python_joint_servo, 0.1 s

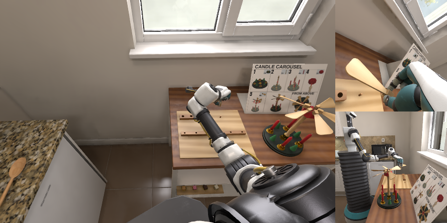R joints 13 26 84 -26 -80 56, 447 -541 971, -9 -34 -94, 47 -84 26, 0, tips 15 37 124, 16 59 125, 6 45 63, -10 43 56, -22 42 51. Torso joints 461. Base. Head -28 49. Camera 60 -41 1560, 58 -31 -75, -47 -88 0
arm.servo_j([0.227, 0.452, 1.473, -0.450, -1.404, 0.978])
arm.gripper.move(0.000)
arm.move_thumb(0.015, 0.037, 0.124)
arm.move_index(0.016, 0.059, 0.125)
arm.move_middle(0.006, 0.045, 0.063)
arm.move_ring(-0.010, 0.043, 0.056)
arm.move_little(-0.022, 0.042, 0.051)
torso.move(0.461)
base.move(0.000, 0.000, 0.000)
head.move(-0.486, 0.850)

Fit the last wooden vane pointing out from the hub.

arm.servo_j([0.361, 0.519, 1.431, -0.362, -1.638, 1.080])
arm.move_thumb(0.016, 0.047, 0.121)
arm.move_index(0.018, 0.049, 0.122)
arm.move_ring(-0.011, 0.044, 0.055)
arm.move_little(-0.021, 0.041, 0.051)
